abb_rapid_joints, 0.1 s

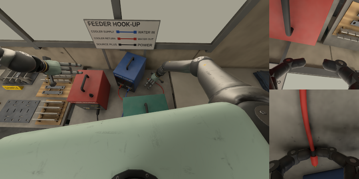R joints 64 28 -122 49 -26 15 -12, 604 -265 2, 15 26 -95, -73 68 6, 7, tips 0 -15 128, 23 102 129, 0 10 131, -23 100 132. L joints 93 78 -92 124 -69 -19 42, 532 372 389, 50 0 -87, 0 100 0, 30, tips 0 25 129, 23 -103 129, 0 -23 130, -23 -102 129. Torso joints 939. Base. Camera 116 -8 845, 44 -7 -90, -15 -99 0
T_ROB_R: MoveAbsJ [64.5,28.0,-121.7,49.2,-25.8,15.3,-11.9], vmax, fine, tool0;
T_ROB_R: g_MoveTo 6.8;
T_ROB_R: Set_thumb [0.0,-14.9,128.2];
T_ROB_R: Set_index [23.0,102.2,129.3];
T_ROB_R: Set_middle [0.0,9.6,131.0];
T_ROB_R: Set_ring [-23.0,100.0,131.5];
T_ROB_L: MoveAbsJ [93.4,78.2,-91.8,123.6,-69.0,-19.2,41.7], vmax, fine, tool0;
T_ROB_L: g_MoveTo 30.0;
T_ROB_L: Set_thumb [0.0,24.8,128.8];
T_ROB_L: Set_index [23.0,-103.0,128.8];
T_ROB_L: Set_middle [0.0,-22.9,130.5];
T_ROB_L: Set_ring [-23.0,-102.3,129.4];
Set_torso [939.5];
Set_base [0.0,0.0,0.0];

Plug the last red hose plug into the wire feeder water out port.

T_ROB_R: MoveAbsJ [64.1,27.7,-121.8,48.6,-25.7,15.8,-11.9], vmax, fine, tool0;
T_ROB_R: g_MoveTo 0.0;
T_ROB_R: Set_thumb [0.0,1.1,117.2];
T_ROB_R: Set_index [23.0,96.7,133.9];
T_ROB_R: Set_middle [0.0,-15.4,109.0];
T_ROB_R: Set_ring [-23.0,96.0,134.5];
T_ROB_L: MoveAbsJ [93.5,78.2,-91.8,123.5,-69.0,-19.2,41.8], vmax, fine, tool0;
T_ROB_L: g_MoveTo 29.8;
T_ROB_L: Set_thumb [0.0,24.9,128.7];
T_ROB_L: Set_index [23.0,-102.9,128.9];
T_ROB_L: Set_middle [0.0,-22.8,130.6];
